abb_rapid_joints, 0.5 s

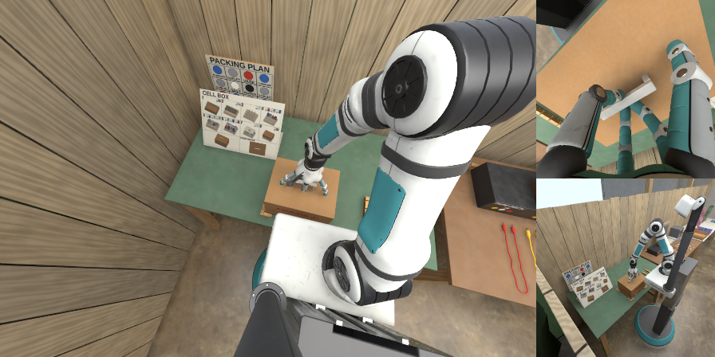R joints -23 22 139 1 19 23, 373 137 202, 0 1 -100, 100 -2 0, 13, tips 0 -15 146, 89 -29 145, 9 11 147, -9 11 146, -89 -29 145. Torso joints 861. Base. Camera 1 203 965, 41 10 -90, 24 -97 0
MoveAbsJ [-23.2,21.7,138.8,1.4,19.2,23.2], vmax, fine, tool0;
g_MoveTo 12.6;
Set_thumb [0.0,-15.3,146.1];
Set_index [88.8,-28.8,145.2];
Set_middle [8.7,10.7,146.6];
Set_ring [-8.5,10.8,146.2];
Set_little [-89.4,-29.2,145.1];
Set_torso [861.1];
Set_base [0.0,0.0,0.0];

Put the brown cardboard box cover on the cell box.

MoveAbsJ [-23.3,23.0,138.6,1.4,18.2,23.3], vmax, fine, tool0;
g_MoveTo 0.0;
Set_thumb [0.0,4.6,133.2];
Set_index [89.4,-28.7,145.3];
Set_middle [8.3,-3.3,140.1];
Set_ring [-8.5,-2.2,140.2];
Set_little [-89.0,-29.1,145.3];
